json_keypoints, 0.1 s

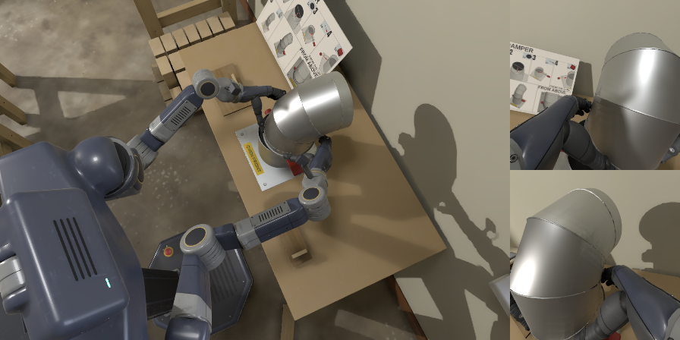R 555 186 1009, -17 74 -65, 98 22 -1, 96, tips 16 -13 122, 21 106 124, 4 106 125, -13 106 122, -28 103 103. L 521 303 1010, 28 -71 -64, -93 -36 -1, 96, tips 15 14 122, 21 -106 124, 4 -106 125, -13 -107 122, -28 -103 103. Base. Camera 292 -112 1967, 10 28 -95, 92 -40 -2
{"right": {"points": [574.7, 96.7, 1086.9, 497.9, 173.3, 1009.5, 611.2, 198.3, 1008.8], "thumb": [15.5, -13.0, 122.2], "index": [20.6, 106.0, 123.8], "middle": [3.6, 105.9, 125.5], "ring": [-12.7, 106.4, 121.9], "little": [-27.7, 102.8, 103.1]}, "left": {"points": [487.7, 388.9, 1087.0, 467.3, 282.3, 1009.6, 575.6, 324.0, 1010.6], "thumb": [15.2, 13.8, 122.5], "index": [21.2, -105.5, 124.1], "middle": [4.0, -106.3, 125.4], "ring": [-12.7, -106.8, 121.9], "little": [-27.9, -103.5, 102.7]}, "base": [0.0, 0.0, 0.000]}

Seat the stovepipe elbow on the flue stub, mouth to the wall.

{"right": {"points": [572.3, 129.5, 1088.9, 495.6, 203.3, 1011.2, 600.3, 232.2, 1011.4], "thumb": [18.9, -8.0, 123.3], "index": [23.6, 91.1, 127.7], "middle": [3.7, 106.1, 125.5], "ring": [-12.6, 106.6, 121.9], "little": [-27.9, 104.4, 102.9]}, "left": {"points": [477.9, 408.6, 1087.0, 463.8, 302.4, 1009.7, 565.2, 345.6, 1010.6], "thumb": [22.2, -2.2, 126.5], "index": [23.0, -90.9, 127.7], "middle": [4.0, -105.8, 125.3], "ring": [-12.6, -106.1, 122.0], "little": [-28.2, -105.1, 102.4]}, "base": [0.0, 0.2, 0.000]}
